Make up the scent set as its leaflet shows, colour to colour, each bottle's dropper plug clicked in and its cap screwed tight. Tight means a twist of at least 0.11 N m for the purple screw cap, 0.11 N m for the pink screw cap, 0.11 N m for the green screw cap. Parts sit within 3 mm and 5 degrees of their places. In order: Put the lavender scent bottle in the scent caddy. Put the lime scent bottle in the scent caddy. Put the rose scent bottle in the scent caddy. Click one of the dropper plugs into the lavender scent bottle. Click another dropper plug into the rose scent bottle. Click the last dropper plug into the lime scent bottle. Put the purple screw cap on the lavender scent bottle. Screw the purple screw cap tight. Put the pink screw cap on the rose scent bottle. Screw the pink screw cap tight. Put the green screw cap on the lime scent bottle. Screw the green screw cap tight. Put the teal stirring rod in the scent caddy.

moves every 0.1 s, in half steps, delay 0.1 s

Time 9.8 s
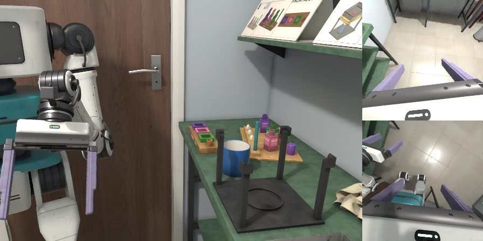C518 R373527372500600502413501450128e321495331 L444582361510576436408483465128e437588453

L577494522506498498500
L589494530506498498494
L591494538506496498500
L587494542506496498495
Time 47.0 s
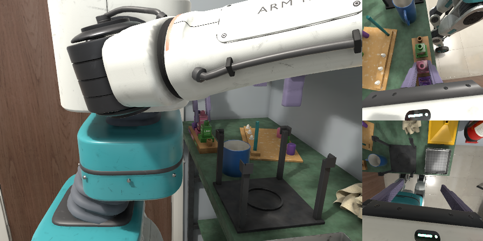C518 R538527366498600501506501400128e551495301 L522590513507591458401500484033e447544520

L500508502
L500508500
L500508500
L500510500
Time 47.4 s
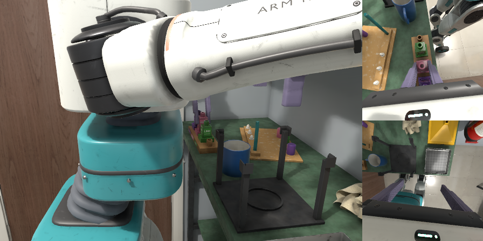C518 R538527366498600501506501400128e551495301 L522591513507591459401500484033e447544519

L502510500
L500508500
L500508502
L500510500
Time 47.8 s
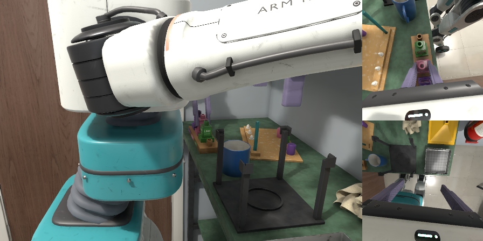C518 R538527366498600501506501400128e551495301 L522593513507591458401500484033e446544519

L500510500
L500500500
hold
hold
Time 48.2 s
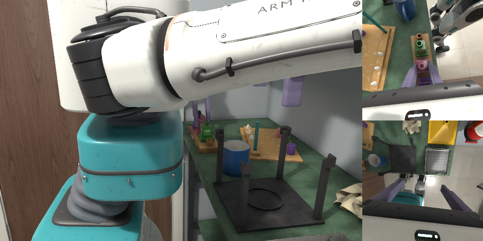C518 R538527366498600501506501400128e551495301 L522594513507591458401500484033e446545519

hold
hold
hold
L500500500500500500519
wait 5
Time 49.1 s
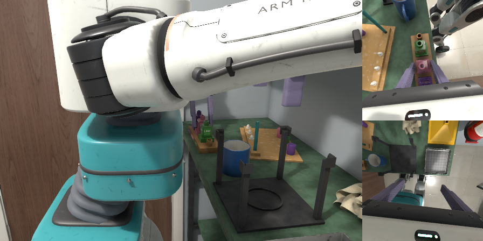C518 R538527366498600501506501400128e551495301 L522594513507591459401500484052e446545519

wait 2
R500498500 L500498500
R500486500e500486500 L500486500e500486500
R500470500e500468500 L500470500e500468500
R500456500e500456500 L498456500e500458500
R500450500e500454502 L498450500e502456502
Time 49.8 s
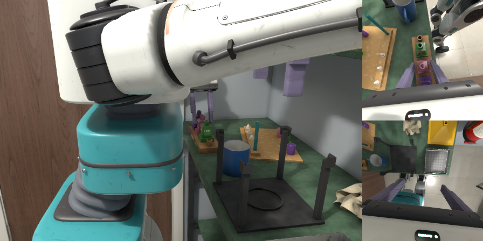C518 R538523366498600501506501400128e551491301 L522589513507591459401500484052e446541519

R500452500e500456502 L500452500e502458502
R500456500e500458500 L500458500e502460500
R500462500e500460500 L500462500e500460500
R500476500e500468498 L500474500e500462498
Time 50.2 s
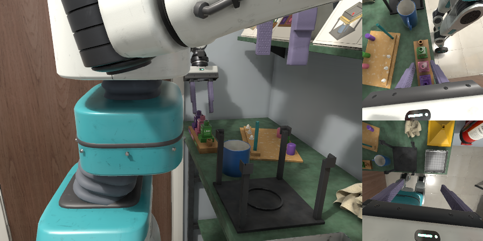C518 R538512366498600501506501400128e551482301 L522579513507591459401500484052e446532519

R500492500
hold
R500500500
hold
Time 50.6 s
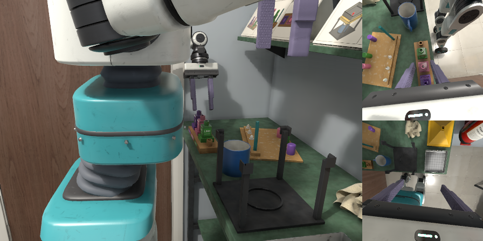C518 R538510366498600501506501400128e551478301 L522577513507591458401500484052e446527519

hold
hold
Le508522492
Le514542484
Le518546482
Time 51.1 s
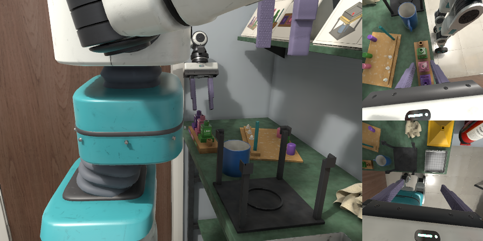C518 R538510366498600501506501400128e551478301 L522577513507591459401500484052e447529518

Le520544481
Le520536483
hold
hold
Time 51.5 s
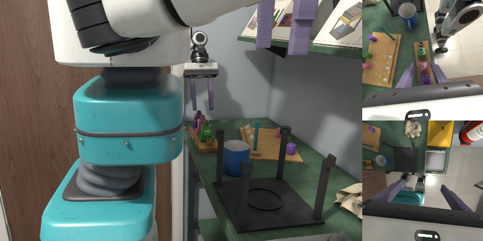C518 R538510366498600501506501400128e551478301 L522577513507591458401500484052e451539514

hold
L506500502
L514502504504500500497e500484512
L526502507508500502500e507466526
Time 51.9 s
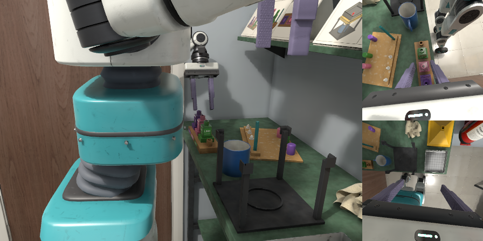C518 R538510367498600501506501400128e551478301 L523577514507591459401500484052e451539514

L536502509510500502500e515454534
L550504513514500502500e523440541
L558508514518500502493e535438541
L558516518520500501500e543448533
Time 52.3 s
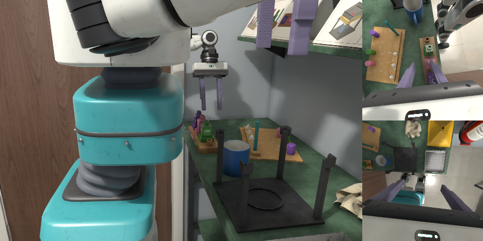C518 R538510366498600501506501400128e551478301 L532578516504594468401499485043e455529522

L555524525520500499495
L549536529522500501500
L545544529522498501495
L539544531520498499500e546456515
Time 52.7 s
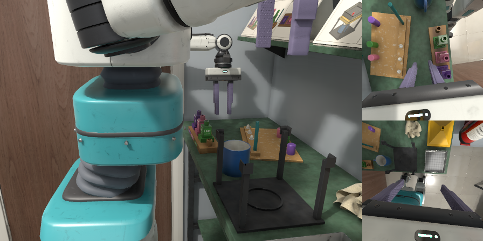C518 R538510367498600501506501400128e551478301 L543585521502598483401499485033e465517528

L533542531520500499500e538494503
L537540531518500500500e538540491
L547538527514500500500
L555528521510500500500
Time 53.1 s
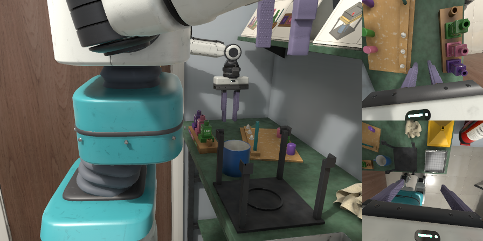C518 R538510367498600501506501400128e551477301 L551594528501600496401500484033e474516529

L562516514506500500497
L566508512504500500500
L566504510
L550510507
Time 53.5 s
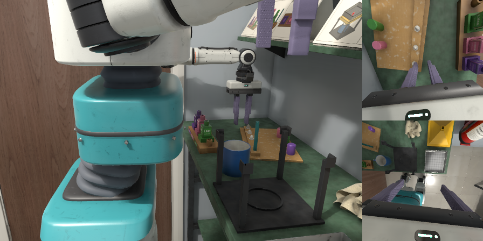C518 R538510366498600501506501400128e551477301 L564597532500600500401500484033e488528524

L530518503
L514518502
L504516502
L500510500
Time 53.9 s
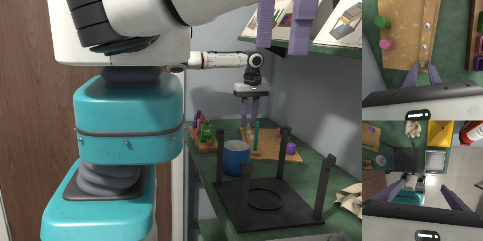C518 R538510367498600501506501400128e551477301 L570600532500600500401500484030e496531520

hold
L500500500
hold
L500500500500500500492
hold
L500502500500500500470
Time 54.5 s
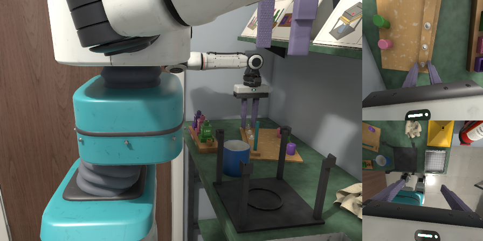C518 R538510367498600501506501400128e551478301 L570601532500600500401500484030e496532520

hold
hold
hold
L500498502
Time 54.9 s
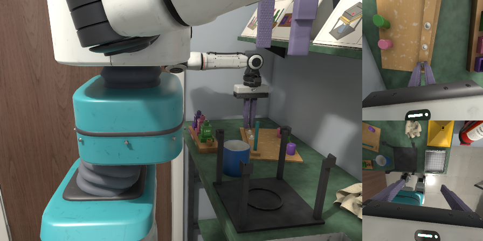C518 R538510366498600501506501400128e551478301 L570601532500600500401500484011e496532520

L500496502
L502490500
L500486500
L500486500
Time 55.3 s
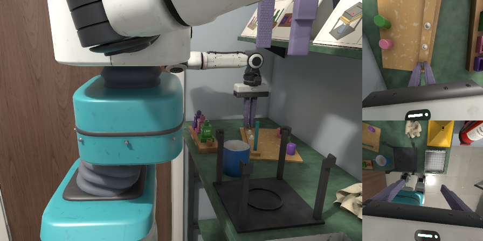C518 R538510367498600501506501400128e551478301 L570600533500600500401500484011e496532520

L498488500
L490490500
L478490499
L462492497
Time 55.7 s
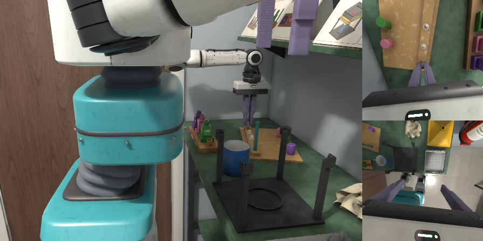C518 R538510366498600501506501400128e551478301 L569598533500600501401500484011e494530521

L448494495
L442496496
L442496499
L446490499
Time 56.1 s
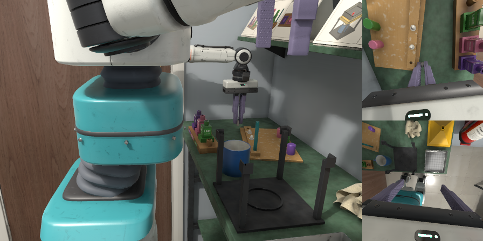C518 R538510367498600501506501400128e551478301 L558596532501600501401501484011e484525526

L450484499
L456478499e466430519
L464474499e470452511
L468470499e464496499
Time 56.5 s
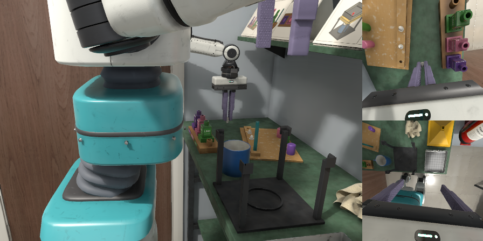C518 R538510366498600501506501400128e551478301 L547592532501600501401501484011e474511530

L462466501
L458460503
L458458505e460526489
L458462505
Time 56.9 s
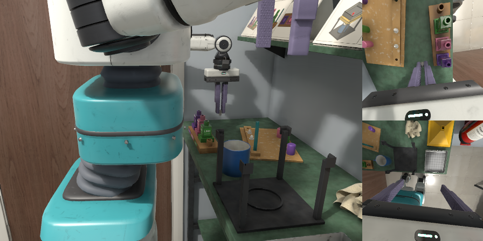C518 R538510367498600501506501400128e551477301 L539584531501600500401501484011e464515529

L454470501
L450478499
L448490497
L450498495
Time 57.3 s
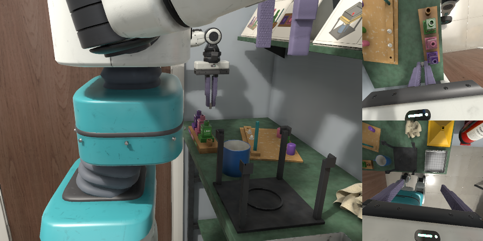C518 R538510366498600501506501400128e551478301 L529578532501600500401501484011e455522525

L456502495
L466502495
L478500497
L488500498
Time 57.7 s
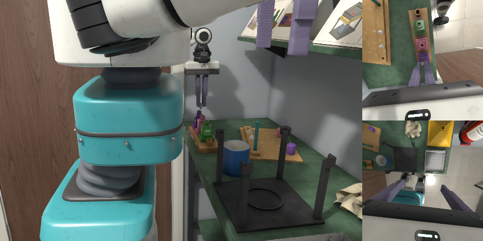C518 R538510367498600501506501400128e551478301 L520578530501600500401501484011e447527520

hold
hold
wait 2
L500502502
L500504502
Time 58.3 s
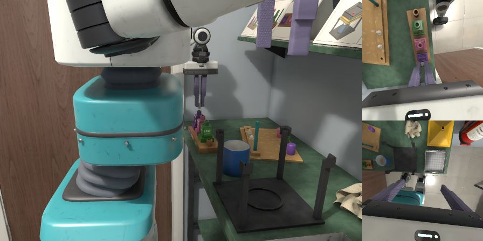C518 R538510367498600501506501400128e551478301 L519578530500600500401500484011e446527519

L500506500
L500506500
L500506500
L500508500
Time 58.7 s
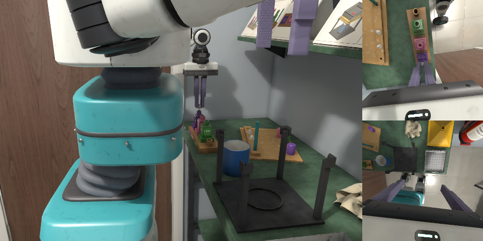C518 R538510366498600501506501400128e551478301 L519580530500600500401500484011e446528519

L500508500
L502508500
L502508500
L502506500
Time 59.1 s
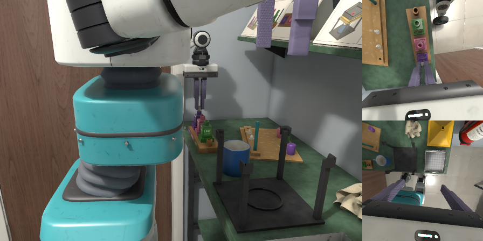C518 R538510366498600501506501400128e551478301 L519581530500600500401500484011e446528519

L500506500
L500506500
L498506500
L500506500
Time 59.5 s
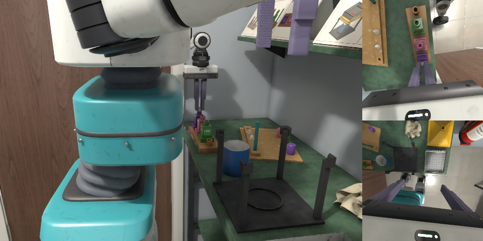C518 R538510366498600501506501400128e551478301 L519582530500600500401500484011e446528519

L502500500
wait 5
L500502500
L500504500
hold
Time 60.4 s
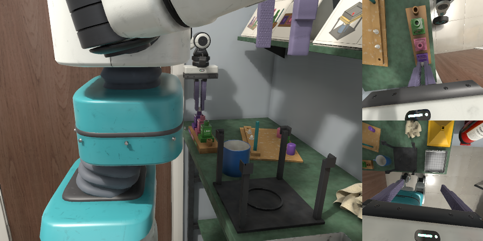C518 R538510366498600501506501400128e551478301 L519582530500600500401500484011e446528519

L500506502
L500504502
L500502502
L500498502
L500494500
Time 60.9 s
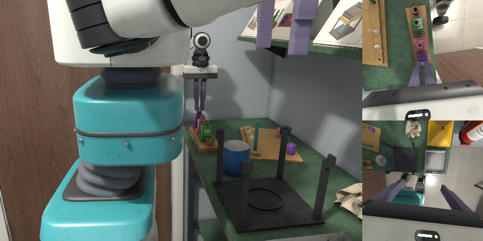C518 R538510366498600501506501400128e551478301 L519582531500600500401500484011e446528519

hold
hold
hold
L500502500
L500504500500500500519
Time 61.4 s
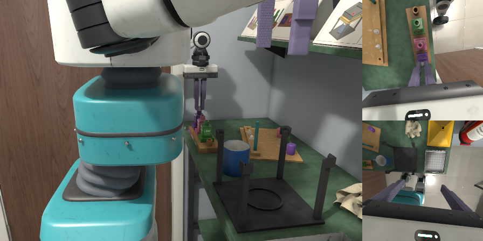C518 R538510367498600501506501400128e551478301 L519582531500600500401500484011e446528519

L500504500
hold
hold
hold
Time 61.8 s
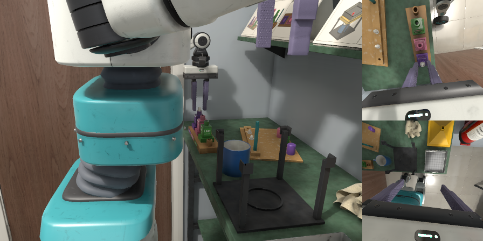C518 R538510366498600501506501400128e551478301 L519582531500600500401500484030e446528519

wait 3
Le502512494
Le508532486
Le513546480
Le517550478
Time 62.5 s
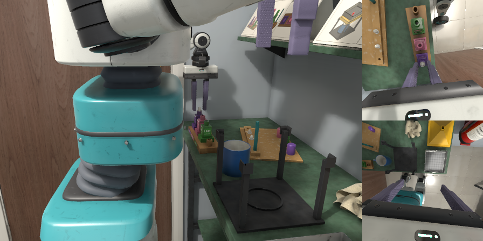C518 R538510367498600501506501400128e551478301 L519582531500600500401500484030e447531517

Le519548475
Le521546475
hold
hold
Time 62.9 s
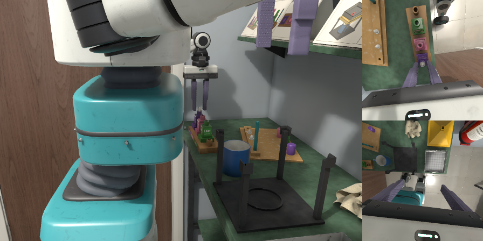C518 R538510366498600501506501400128e551478301 L519582531501600500401501484030e451542512

hold
L500494500
L500486500e498488510
L502476500e496474518
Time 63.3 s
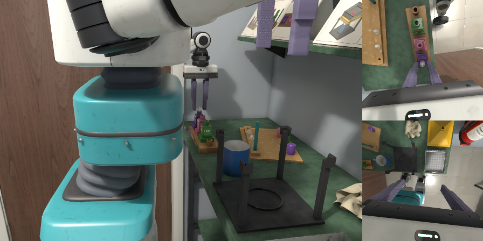C518 R538510367498600501506501400128e551478301 L519582530500600500401500484030e452542512

L506470502e499464526
L526474505e513454536
L546488507e527446541
L558500506e533438543
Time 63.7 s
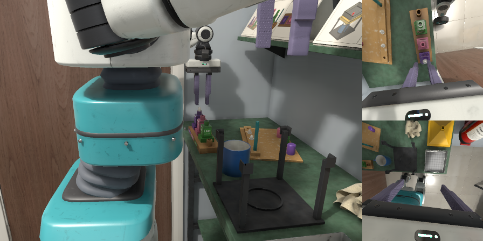C518 R538510366498600501506501400128e551478301 L523576531500600501401500484030e452535517

L560510502e535432541
L556522491e535450529
L552532481e533466519
L547540471e536472515
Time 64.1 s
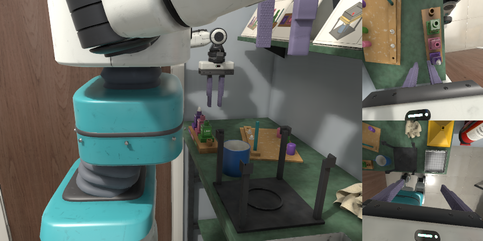C518 R538510367498600501506501400128e551478301 L536580531499600500401499484030e460522526

L545544467e538482511
L543544465
L539544465
L541542469e538524495
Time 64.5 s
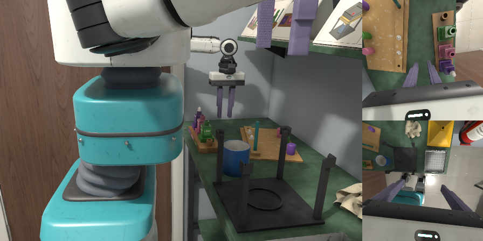C518 R538510366498600501506501400128e551478301 L545589524499600501401499484030e469516529

L549536473
L559524478500500498500
L566514486
L568510492
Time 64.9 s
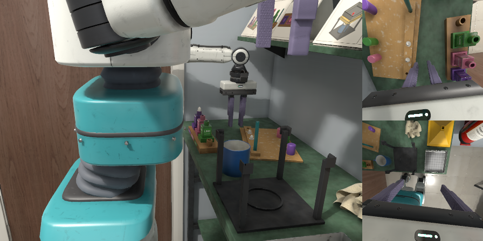C518 R538510367498600501506501400128e551478301 L556595519500600500401500484030e479525526

L564510494
L546516497
L526522499
L510522500
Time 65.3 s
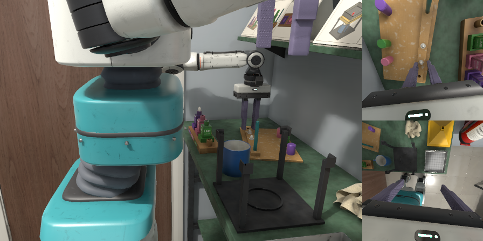C518 R538510366498600501506501400128e551478301 L567598518500600500401500484030e492533521

L502516500
hold
L500502500
hold
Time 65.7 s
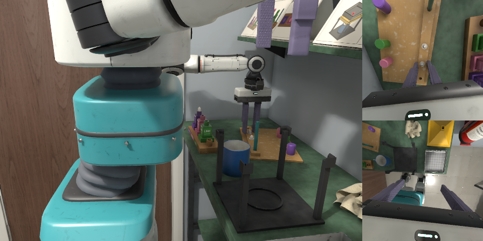C518 R538510367498600501506501400128e551478301 L568601518500600501401500484030e493535520

hold
L502500498500500500492
L502500496500500500470
L502500498
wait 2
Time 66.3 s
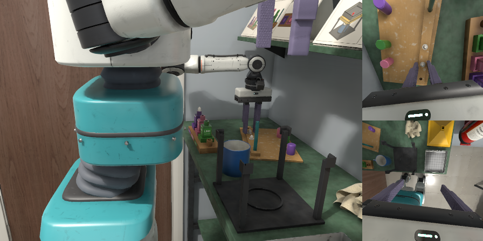C518 R538510366498600501506501400128e551478301 L569601518500600501401500484024e493535519

hold
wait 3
L500496500
L500492500
L500490498
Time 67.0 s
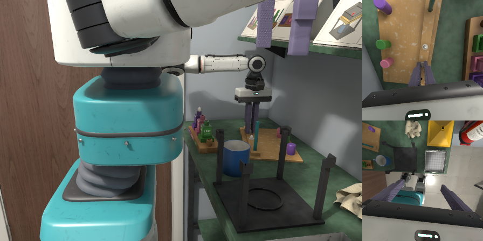C518 R538510367498600501506501400128e551478301 L569601518500600501401500484011e493535519

L500488498
L500488500
L498488500
L488490500
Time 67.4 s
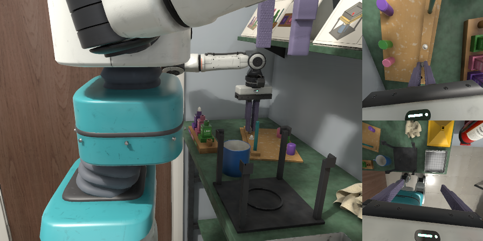C518 R538510366498600501506501400128e551478301 L569599517500600501401500484011e493534520

L474490499
L458492499
L446496497
L442494497
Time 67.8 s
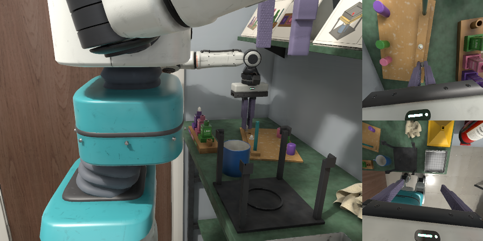C518 R538510367498600501506501400128e551478301 L563597517501600501401501484011e488531523

L444486499
L448474499e455428529
L454466499e463416527
L462466497e474426519
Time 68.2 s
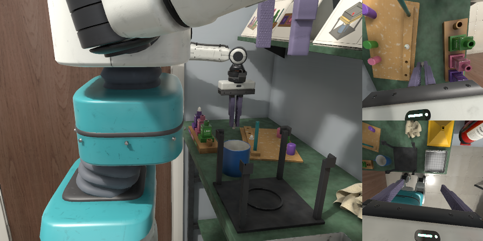C518 R538510367498600501506501400128e551478301 L551593517501600501401501484011e476520528

L470470497e474460509
L470470499500502500500e466506497
L464464501
L458460503e456536487
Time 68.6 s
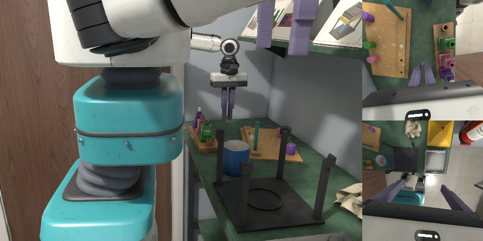C518 R538510366498600501506501400128e551478301 L544586516501600501401501485011e470511530

L456464503e458532485
L452474501
L446484497
L444494495
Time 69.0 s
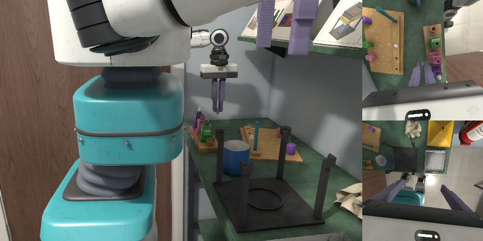C518 R538510367498600501506501400128e551477301 L535579516502600501401502485011e459520526

L452500495
L464502495
L476504497
L486504498
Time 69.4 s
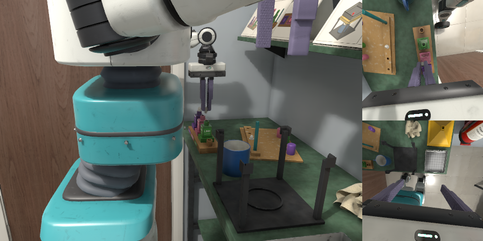C518 R538510366498600501506501400128e551478301 L524578515501600501401501485011e450527521

L492502498
hold
hold
hold
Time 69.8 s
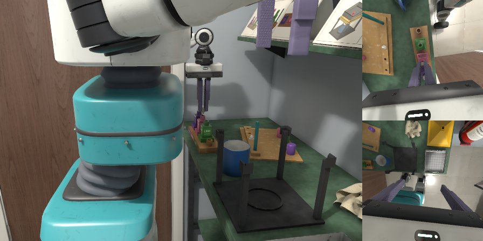C518 R538510366498600501506501400128e551478301 L522578515501600501401501485011e448528519

hold
L502502500
L502506500
L500508500
L500508500
L500506500
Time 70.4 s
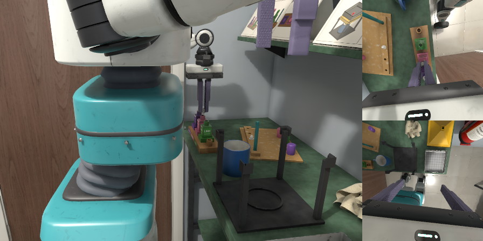C518 R538510367498600501506501400128e551478301 L522579515501600501401501485011e448528519

L500506500
L500508498
L500508500
L500510500
